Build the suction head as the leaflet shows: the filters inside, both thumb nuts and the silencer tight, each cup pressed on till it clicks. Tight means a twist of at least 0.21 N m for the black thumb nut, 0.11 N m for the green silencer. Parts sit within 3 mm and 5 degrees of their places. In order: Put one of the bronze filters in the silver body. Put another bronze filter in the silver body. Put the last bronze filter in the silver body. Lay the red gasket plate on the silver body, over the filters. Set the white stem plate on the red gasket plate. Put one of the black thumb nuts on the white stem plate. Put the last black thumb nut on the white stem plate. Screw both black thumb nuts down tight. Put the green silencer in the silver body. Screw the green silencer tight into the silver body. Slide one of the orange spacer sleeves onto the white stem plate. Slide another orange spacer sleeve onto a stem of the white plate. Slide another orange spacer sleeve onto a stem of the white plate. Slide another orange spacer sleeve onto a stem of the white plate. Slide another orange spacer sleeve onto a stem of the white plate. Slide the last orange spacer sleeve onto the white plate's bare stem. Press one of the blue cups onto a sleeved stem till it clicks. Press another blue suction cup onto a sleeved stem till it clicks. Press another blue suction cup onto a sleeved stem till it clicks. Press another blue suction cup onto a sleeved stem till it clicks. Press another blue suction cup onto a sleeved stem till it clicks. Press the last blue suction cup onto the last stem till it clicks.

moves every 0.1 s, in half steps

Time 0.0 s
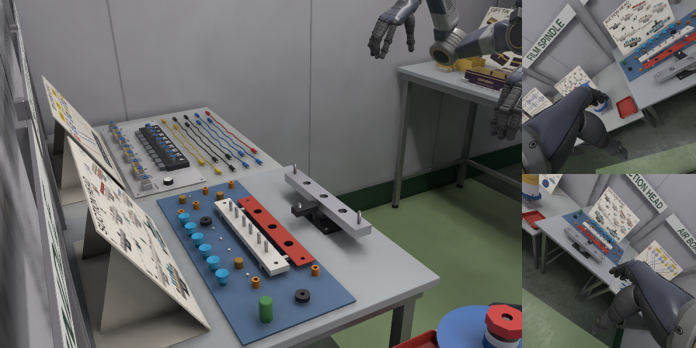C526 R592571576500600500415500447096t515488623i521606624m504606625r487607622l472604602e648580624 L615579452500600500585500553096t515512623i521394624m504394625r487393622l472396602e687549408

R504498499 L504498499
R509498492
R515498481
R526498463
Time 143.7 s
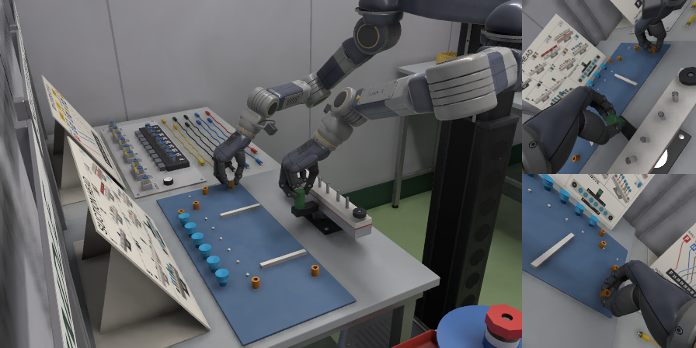C526 R476651544500600500410500457006t515535624i524558626m506555625r490543555l478542551e541610622 L519634495500600499600500506014t523471624i523440625m505443625r490458556l478458551e578554430

Lt485475490r500499499
hold
Lt484475490i498514495r500499500
Rt499511497m500494497 Lt492483495i499509497m500507497
L502500500t497496499i500502499m500502499r500501500
Lt500501500i499499500m500499500
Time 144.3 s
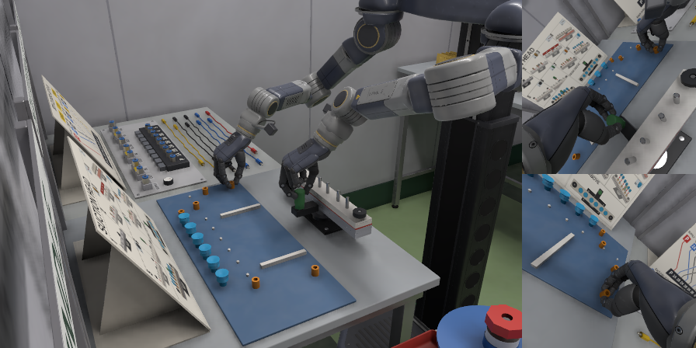C526 R476651544500600500410500457007t515534624i524557626m506555625r490543555l478542551e541610622 L519634495500600499600500507015t523471624i524440625m505443625r490457556l478458551e578554430

Rt499510497 Lt500502500i499497500m500497500
R504494499i500496498 L504498499t499503500i499496500m500496500
R506478497 L504496499500500500500t498505500i500494500m500493500r500500501l500500501
R515462491 L502490500t495508500i500491500m501487500r500501502l500502504
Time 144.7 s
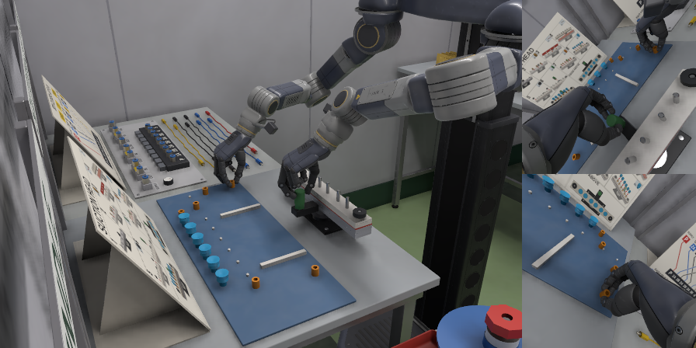C526 R476649544500600500410500457007t515534624i524557625m507555625r490543555l478542551e541610622 L519634495500600500600500506023t523475624i523435625m505438625r490458556l478458551e578554430

R538450473 L503478495500496500500t494504500m501490500r500501506l501503504
R560446457i499497499 L505470481500494500500t494501500r500501504l501501503
R574448447e473496474 L508474452500490500500l500500502
R579454442e468496465 L510484425500486500500t498499500r500500505l500500502e551478467
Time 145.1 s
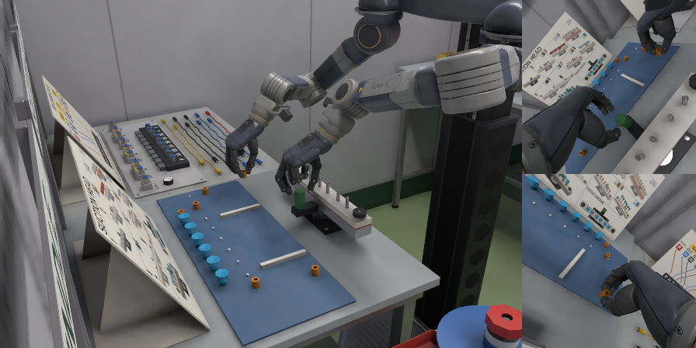C526 R487639536499600500410500457007t515534624i524557625m507555625r490543555l478542551e537609619 L520628490500600499599500511035t516479624i523428625m506428625r490459561l478460555e582550427

R581460440e464498453 L511498409500484500500e561486463
R583464437e462500442 L510510401500482500500r500500504l501500502e563496465
R583466439e460498432 L509518399500480500500t499500500e560504470
R583468439e463496423 L510524401500480502500l500500502e557508474
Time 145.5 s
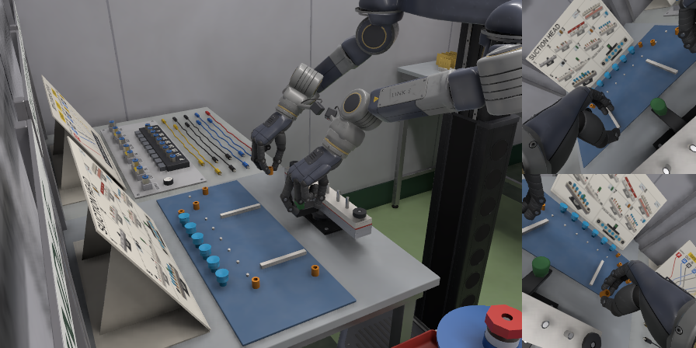C526 R505630522499600500410500457007t515534624i524557625m507555625r490543555l478542551e529609607 L521630469500600500597500525035t516478624i523428625m506428625r490460566l479460557e595549420

R583470439e465494413 L511530407500480502500e549512478
R585474439e470494404 L510532413500480500500e540516483
R585478439e478492396 L510534427500484500500l501500501e531520489
R581482442e489492396 L507532446500486500500
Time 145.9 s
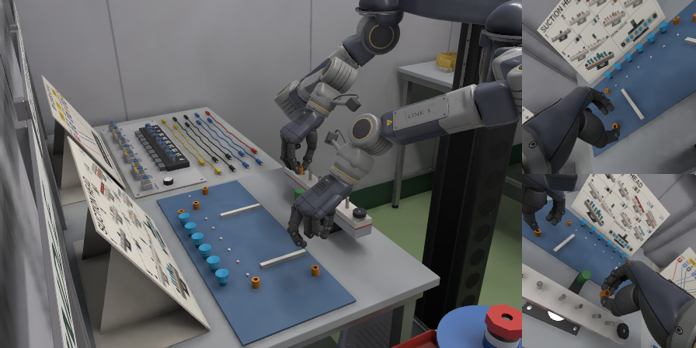C526 R523625508499600500410500457007t515534624i524557625m507555625r490543555l478542551e523608586 L523637450500600501593500538035t515479624i523428625m506428625r490460566l478461559e605552416

R571488450e497492411 L505526469500490500500
R556496460e504496430 L504518487500494500500
R538504475e507500458 L502508498
R522508488
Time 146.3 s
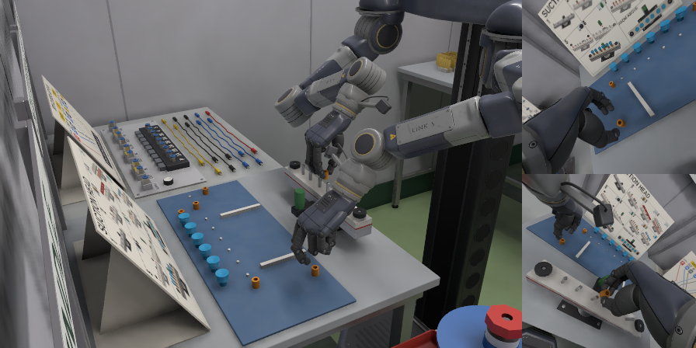C526 R536624499499600501410500457007t515534624i524557625m507555625r490543555l478542551e523607570 L524642445500600501590500543035t515479624i523428625m506428625r490460566l479460559e606555415

R510506498
R502502502
hold
Rt501510497m499494497
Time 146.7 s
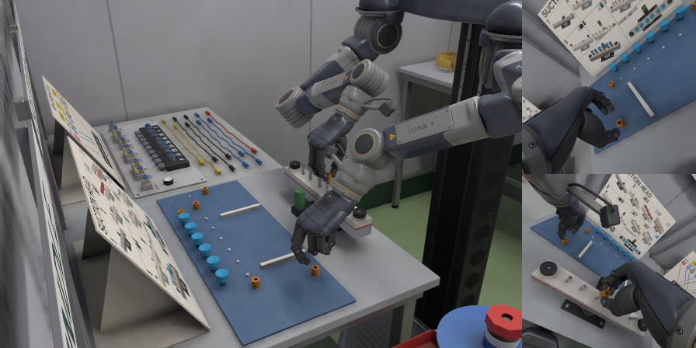C526 R537625498500600501410500457007t515534624i524557625m507555625r490543555l478542551e524607569 L524642445500600501590500543035t515479624i523428625m506428625r490460566l479460559e606555415

hold
hold
hold
hold
R501498504 L499498504
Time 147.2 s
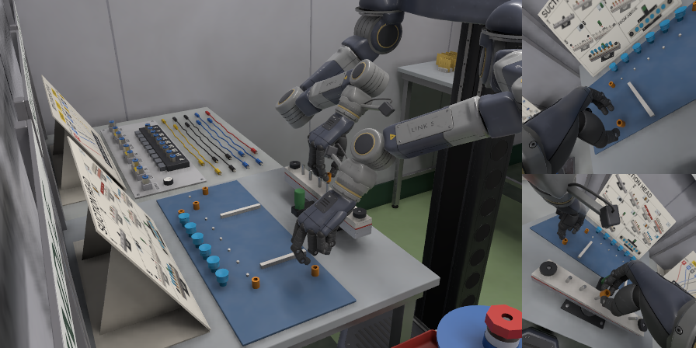C526 R537625498500600501410500457007t515535624i524557625m506555625r490543555l478542551e524607569 L524642445500600501591500543035t515479624i523428625m506428625r490460566l479460559e606555415

hold
hold
hold
R503504506 L501510504t500496500i500504500m500504500
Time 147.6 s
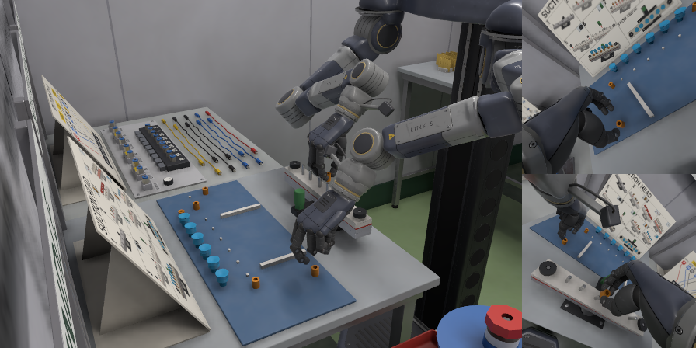C526 R537624499500600501410500457007t515535624i524557625m506555625r490543555l478542551e524607570 L523642445500600501590500543035t515479624i523428625m506428625r490460566l479460559e606555415

R503506506 L501524504i500502500m500501500
R503506506 L501532504t500498500i500502500m500502500
R503508504 L500534502t500498500i500501500m500501500
R500510502 L502526502t500494499i500503499m500503499r500500498l500500499
